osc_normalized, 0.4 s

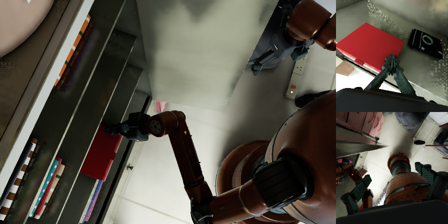R 348 63 428, 0 0 -100, 0 -100 0, 138. L 455 617 83, 38 67 -64, 87 -49 0, 0. Camera 79 533 1489, 24 -10 -97, -41 -91 -1

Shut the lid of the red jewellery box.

[0.000, 0.000, 0.000, 0.000, 0.000, 0.000, -1.00, -0.138, -0.115, 0.228, 0.051, -0.023, -0.043, 0.42]
